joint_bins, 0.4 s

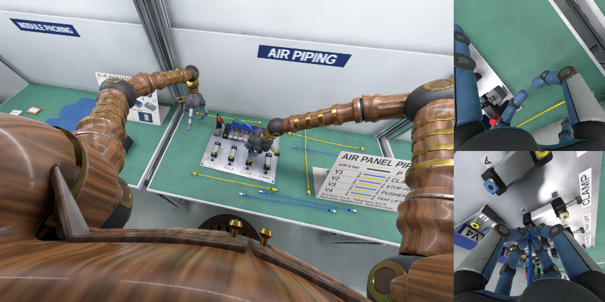R joints 25 92 -130 107 66 -36 -9, 610 -8 77, 15 27 -95, -26 94 22, 7, tips 0 -13 177, 15 0 177, 0 14 176, -14 1 177. L joints 42 76 -105 59 93 -86 -66, 730 395 92, -29 -3 -96, -10 99 0, 20, tips 0 20 163, 144 0 160, 0 -20 163, -144 0 160. Torso joints 444. Base. Camera 101 18 872, 49 13 -86, 25 -97 0

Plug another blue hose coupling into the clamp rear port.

128 129 129 129 130 127 127 0 128 128 128 128 128 128 128 128 128 128 128 128 128 128 128 127 128 128 128 27 128 128 128 128 128 128 128 128 128 128 128 128 128 128 128 128
